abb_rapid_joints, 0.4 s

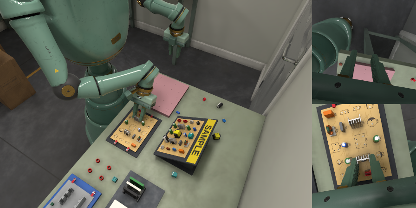R joints 24 14 -61 88 63 -136 16, 329 -142 839, 0 -40 -92, -100 0 0, 23. L joints 0 28 -21 119 73 -131 -11, 301 240 907, 0 0 -100, 100 0 0, 30. Torso joints 471. Base. Camera 650 -555 1585, -30 54 -79, 86 51 1
T_ROB_R: MoveAbsJ [23.8,13.7,-60.7,87.7,63.1,-136.0,16.1], vmax, fine, tool0;
T_ROB_R: g_MoveTo 23.3;
T_ROB_L: MoveAbsJ [-0.3,27.5,-20.8,118.8,73.3,-131.3,-11.3], vmax, fine, tool0;
T_ROB_L: g_MoveTo 30.0;
Set_torso [471.5];
Set_base [0.0,0.0,0.0];

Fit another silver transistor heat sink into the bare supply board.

T_ROB_R: MoveAbsJ [23.7,13.7,-60.9,87.5,62.8,-135.6,16.0], vmax, fine, tool0;
T_ROB_R: g_MoveTo 18.5;
Set_base [0.0,0.1,0.0];
